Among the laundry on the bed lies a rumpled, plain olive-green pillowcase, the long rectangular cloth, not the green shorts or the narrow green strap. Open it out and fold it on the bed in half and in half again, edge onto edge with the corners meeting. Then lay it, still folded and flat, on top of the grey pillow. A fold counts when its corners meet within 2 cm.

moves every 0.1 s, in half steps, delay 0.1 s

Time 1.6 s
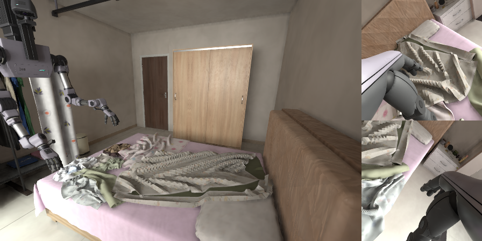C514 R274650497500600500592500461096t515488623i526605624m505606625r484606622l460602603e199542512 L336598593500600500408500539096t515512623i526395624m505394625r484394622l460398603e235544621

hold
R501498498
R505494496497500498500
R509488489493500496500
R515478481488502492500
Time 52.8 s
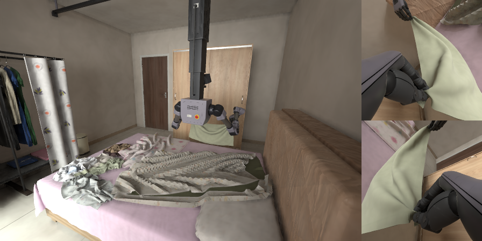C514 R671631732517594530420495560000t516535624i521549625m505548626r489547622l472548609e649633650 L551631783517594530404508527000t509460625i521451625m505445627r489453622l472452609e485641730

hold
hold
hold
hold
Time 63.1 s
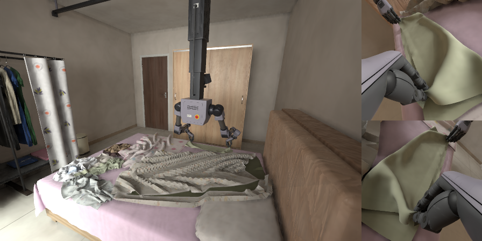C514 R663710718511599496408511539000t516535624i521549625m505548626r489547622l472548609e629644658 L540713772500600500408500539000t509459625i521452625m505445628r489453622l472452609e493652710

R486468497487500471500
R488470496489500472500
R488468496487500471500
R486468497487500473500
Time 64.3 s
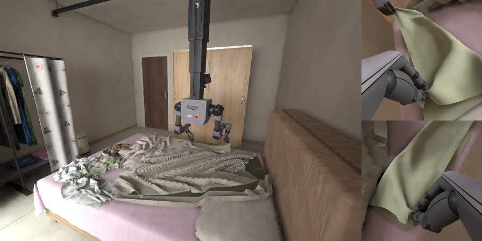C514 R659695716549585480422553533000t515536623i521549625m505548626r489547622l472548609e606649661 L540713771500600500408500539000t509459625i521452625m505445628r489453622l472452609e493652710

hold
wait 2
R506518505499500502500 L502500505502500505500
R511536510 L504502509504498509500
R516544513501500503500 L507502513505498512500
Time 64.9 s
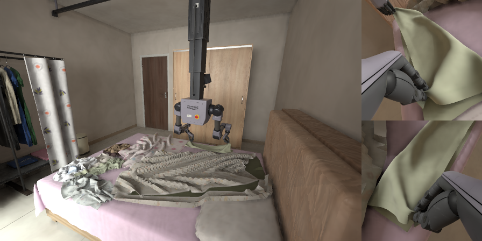C514 R659697717548585480422552533000t515536623i521549625m505548626r489547622l472548609e607649661 L540713772498600500408498539000t509459625i521452625m505445628r489453622l472452609e494652710

R515546514 L507500513505498512500
R513544513503500504500 L506500510505498512500
R510542512 L504502509505498512500
R508540506504498506500 L504506506504500509500
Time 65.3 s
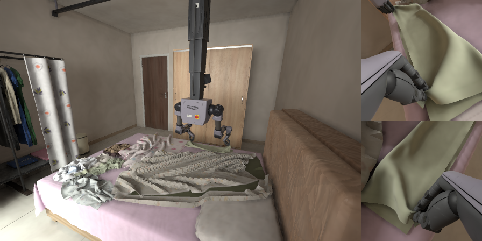C514 R662707720546586480421551533000t515536623i521549625m505548626r489547622l472548609e611647663 L541713774490599504408489537000t509459625i521452625m505445628r489453622l472452609e499652710

R507536504505498512500 L504508504504500509500
R504534500506500514500 L504510502504500509500
R504530500508500515500 L503512499504500506500
R504522497509500522500 L499512497
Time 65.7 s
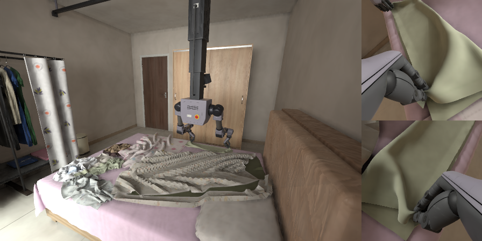C514 R663715721540590483417544534000t515536623i521549625m505548626r489547622l472548609e616645665 L542715776483598507409482536000t509459625i521452625m505445628r489453622l472452609e503652710

R504516497513500529500 L499510497501500503500
R507510495514500530500 L500510500
R508508493513500531500t504530486 L502510501i499518491
R509504496511500528500t503524491i499488494m500494496r500503500l499503500 L496506500t509472487i499512494m500510494r500497500l499497500
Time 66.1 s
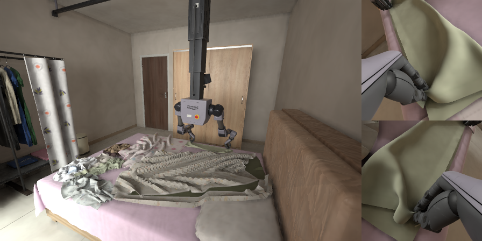C514 R664719720523597490411525537000t515536623i521549625m505548626r489547622l472548609e624643664 L542717775481598508409480536000t509459625i521452625m505445628r489453622l472452609e504652709

R511502496511500523500t501513497i500497498m500500498r500505500 L492500503t507485495i500504498m500508496
R513500496510502521500t500501501i501508501m500509500r499510501l497512501 L489498504t506500500i501494501m500502498r499493500l499494500
R514502494508500520500t500502501i500504500m500505500r500505500l499504500 L489500504t506499500i500497500m500504498r500497500l499497500
R512502495t500498501i501506499m500507500r499506500l499506500 L489500504t507502499i501495499m500501497r500495500l499495500
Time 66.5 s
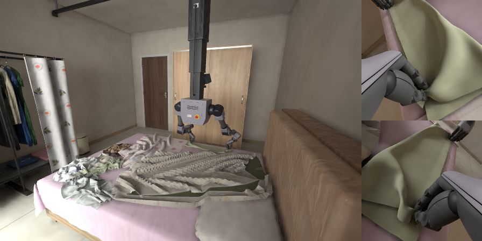C514 R666720720503600499408504539001t515538624i521555626m505554625r489554622l470556610e636635667 L540718776481598508409480536000t511461625i521447626m505444627r489448621l471447609e503652710

R509500496i500503499m500504500r500502500l500501499 L490500506t505499499i500499500m500503498r500499500l500499500
R505502494t499494500i500505499m500507499r500505500l499505500 L488500505t504502499i500496500m500499498r500496500l499496500
R507502495t499496500i500501500m500503499r500501500l500502500 L489500504t502502499i500496500
R511500496t499493500i500503501m500506500r500504500l499504500 L491498504t501505499i501493499m500495499r499494500l499494500
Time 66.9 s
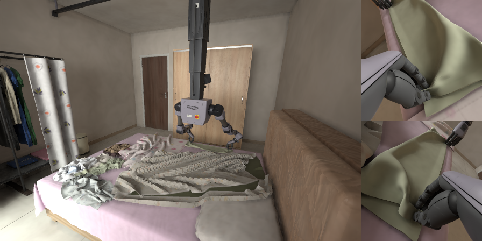C514 R667720719500600500408500538007t515537625i521559625m505559625r488558622l469559609e638633668 L538718777481598508409480536003t517462624i521444626m505445625r489445621l470444609e501652710

R511498496t500493500 L491498504t499503500i500498500m500497500r500497500l499497500
R509500496t500490500i500505500m500507500r499506500l499506500 L492498503t498504500i500497500m500494499r500495500l499496500
R506500496t500488500i501507500m500509500r499508500l498507500 L493498501t498506500i500495500m500493500r499494500l499494500
R503496499t500486499i501510500m500512500r499509500l498509500 L496494500t498509500i501492500m500491501r499491500l498492500
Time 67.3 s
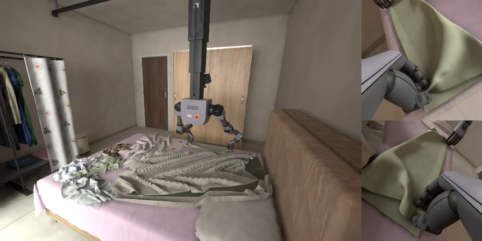C514 R669720718500600500408500538020t515529624i522562626m505566625r488563622l468564609e640631669 L536718777481598508409480536013t517467624i522439625m505439624r488440621l469439609e500652711

R500488500t501485499i501511500m500511500r499510500l498510500 L500490500t499510500i501490500m500491501r499490500l498491500
R498480499t500491500i501510500r499510500l498510500 L500480500t499511501i501490501m500490501r499489500l498489500
R499472497t500502501i500503500m500498501r500504500l499503500 L499470497498500499500t500510500i501491500m500491500r499490500l498490500
R498464495t500502501i500503500m500500501r500504500l499503500 L493462492498500495500m500494500
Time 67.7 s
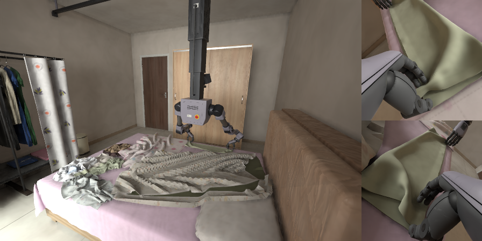C514 R670717718501600500408501538050t515512624i523575625m505579625r487575622l466576609e639633666 L536715778481598508409480536036t515478624i523427625m505428625r487427621l467427609e499652711

R498458490t500501500i500503500m500502500r500503500l499503500 L484456487496500491500t500503500
R497454479499502502500t500498500i500504500r500504500l499504500 L473446482493498487500
R498448468t500499500i500501500m500501500r500501500l500501500 L470436480492498485500
R500448455t500498500i500502500m500502500r500502500l500502500 L466442479492498485500
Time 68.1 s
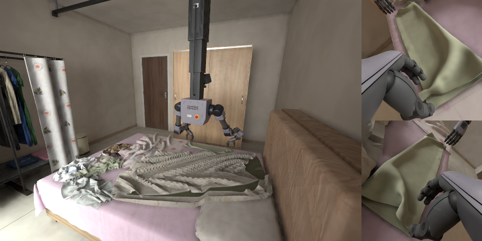C514 R670708715500600500408501539050t515514624i523579625m505580625r486580622l465580609e637640657 L533705775487599506408486536048t515485624i523422625m505422625r486421621l465421609e490652709

R502450447m500501500l500501500 L465452480494496486500
R503456450t500498500i500503500m500502500r500502500l500502500 L470460483496496487500
R501468462 L478470487496496491500
R501480480i500501500r500501500 L487482494496498494500
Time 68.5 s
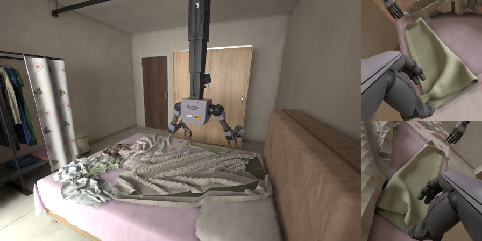C514 R670698705501600500408501539054t515512624i524581625m505581625r486581622l465582610e638644642 L527694771497600502406497535048t515485624i523422625m505422625r486421621l465421609e472648709

R501494494
hold
hold
R516504508504500497500i500499500m500499500r500499500l500499500 L503510513t500498500i500501500m500502500r500501500l500502500
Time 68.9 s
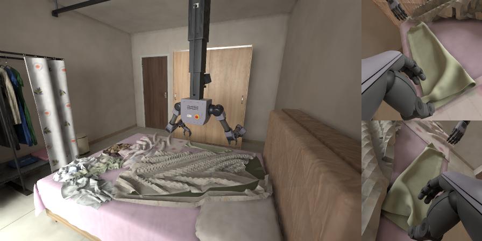C514 R670695703500600500408500539055t515512624i524582625m505582625r486582622l464583610e639644639 L525692770500600500406500534048t515485624i523422625m505422625r486421621l465421609e467647709

R532508516505500494500t500502500i500498500m500498500r500498500 L507518526499504502500t500495500i500502500m500501500r500505500l501504500
R545510522506498492500t500504500m500499500l500498500 L513522536t501485498i499507500m500503500r501506500l501505500
R547510526509498491500t501509500i500496500m500498500r500498500l500498500 L516522539500506500500t500498500i500502500r500502500l500502500
R542510523509500491500t500501500i500499500m500499500 L512522535500506500500t500499500i500504500m500505500r500502500l501504500
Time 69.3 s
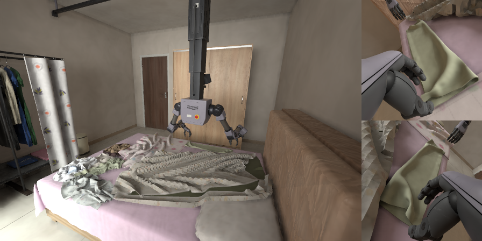C514 R677697706504600504408502538051t515514624i524580625m505581625r486581622l465581610e642641644 L527696775499600500407500536035t515475624i523426625m505424625r487426621l466425609e476647714

R536510518507500490500m500499500 L508518529500504500500i500503500m500505500r500503500
R520506510 L504512518t500499500i500501500m500499500
Lt501489498i500505499m500501499
Lt500501500i500499500m500500501
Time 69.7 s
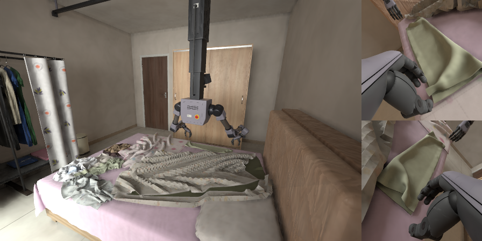C514 R683699710509599507408505538050t515515624i523579625m505580625r486580622l465580609e644639648 L529699780500600499408500538034t515477624i523429625m505428625r487428621l467429609e481647718

R498500499 Lt500495499i500504500m500503500
Lt499505501i500499500m500500501
Lm500501500
R501498503 Li500498500m500501500
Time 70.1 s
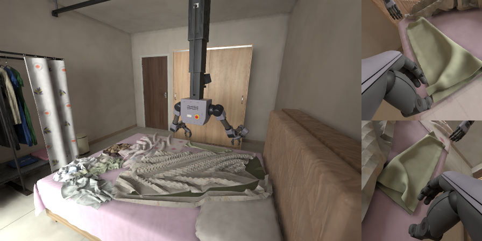C514 R683699710509599508408506538050t515515624i523579625m505580625r486580622l465580609e644639648 L528699780500600499408500538028t515473623i522431625m505429625r487429621l467429609e481647718

hold
hold
hold
R492504503499516502500t500499500 L510512498
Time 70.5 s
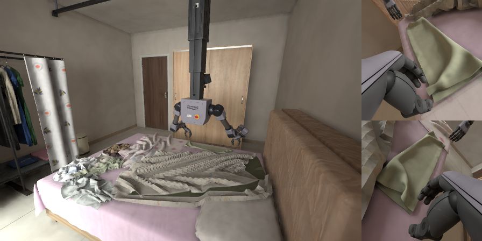C514 R683698710509599508408506538050t515515624i523579625m505580625r486580622l465580609e644639648 L528699781500600500408500538032t515477624i523429625m505429625r487429621l467429609e481647718

R483508503501530503500i500501500m500501500r500501500l500501500 L521524495
R479510501501534503500t500499500 L524528492
R480510499500534504500t500499500 L522528491
R480510504500534504500t500499500r500501500 L521528495502502501500
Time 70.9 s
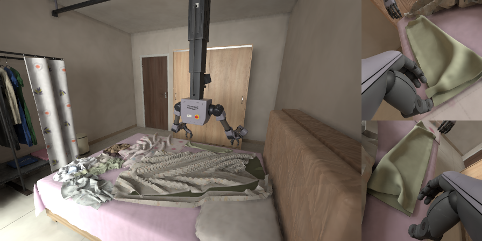C514 R680700710509599506417504556051t515514624i523580625m505581625r486580622l465581610e641642643 L532704779500600499408500538032t515477624i523429625m505430625r487429621l467429609e485648717

R480508504501532503500t500499500i500501500m500501500l500501500 L520526496
R480508504501534503500t500499500 L515526496
R479510501501534503500t500499500i500501500r500501500 L509528496
R479510501501534503500t500499500 L504528497
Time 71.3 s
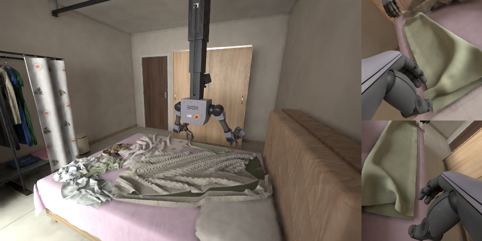C514 R676702711507600503434502575053t515513624i524581625m505581625r486581622l465582610e637646636 L536710779499600500408499539032t515477624i523429625m505430625r487429621l467429609e490650716

R479510503500534504500t500498500i500501500m500501500r500501500l500501500 L503526499
R480510504500534504500r500501500 L501524503
R482510504501532503500i500501500m500501500r500501500l500501500 L501520503t500499500m500502500r500501500l500502500
R480510504501534503500 L500512500t500495500i500503500m500505500r500504500l501505500
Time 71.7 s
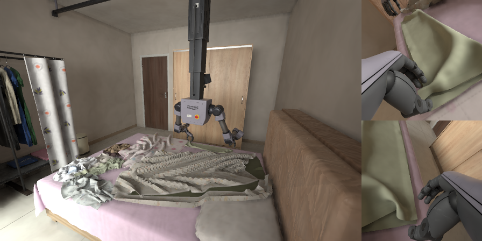C514 R671704712505600502455501589056t515511624i524582625m505582625r486582622l464583610e631649630 L536715779499600500408499539032t515477624i523429625m505430625r487429621l467429609e493650716

R479510503501534503500i500501500m500501500r500501500l500501500 Lm500505500r500504500
R479510501501534503500 Lt500496500i500503500m500505500r500504500l501505500
R480510504499532502500t500499500i500501500m500501500r500501500 L500500500t500496500i500503500m500505500r500504500l501505500
R480510504499534502500i500501500 Lt500496500i500503500m500505500r500504500l501505500
